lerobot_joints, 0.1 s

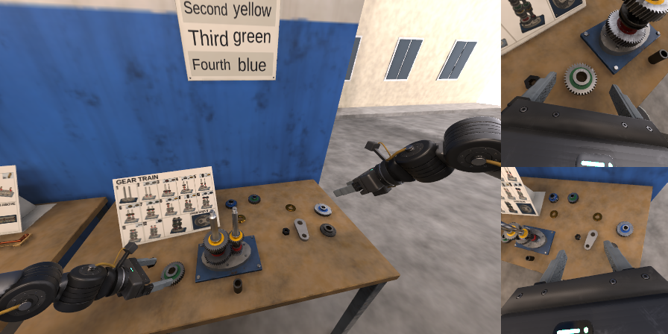R joints 129 78 -108 123 -65 2 -65, 510 -410 1115, 59 26 -76, 40 -91 0, 70. L joints 86 56 -123 118 -12 -18 -98, 510 224 857, 45 -53 -72, -77 -64 0, 100. Torso joints 729. Base. Head -11 30. Camera 138 -17 1450, 85 -17 -50, -20 -98 0
{"right_j1.pos": 128.7, "right_j2.pos": 77.7, "right_j3.pos": -108.5, "right_j4.pos": 122.7, "right_j5.pos": -64.6, "right_j6.pos": 1.9, "right_j7.pos": -65.5, "right_grip.pos": 63, "left_j1.pos": 86.3, "left_j2.pos": 56.4, "left_j3.pos": -122.9, "left_j4.pos": 118.1, "left_j5.pos": -11.6, "left_j6.pos": -17.8, "left_j7.pos": -97.9, "left_grip.pos": 91, "t1.pos": 729.1, "forward.pos": 0.0, "left.pos": 0.0, "turn_left.pos": 0.0, "pan.pos": -11.4, "tilt.pos": 29.9}

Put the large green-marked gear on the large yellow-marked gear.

{"right_j1.pos": 128.8, "right_j2.pos": 77.7, "right_j3.pos": -108.5, "right_j4.pos": 122.8, "right_j5.pos": -64.7, "right_j6.pos": 1.9, "right_j7.pos": -65.5, "right_grip.pos": 63, "left_j1.pos": 84.2, "left_j2.pos": 56.7, "left_j3.pos": -123.1, "left_j4.pos": 116.3, "left_j5.pos": -9.7, "left_j6.pos": -16.8, "left_j7.pos": -100.1, "left_grip.pos": 91, "t1.pos": 729.2, "forward.pos": -0.3, "left.pos": 0.0, "turn_left.pos": 0.0, "pan.pos": -11.4, "tilt.pos": 29.9}
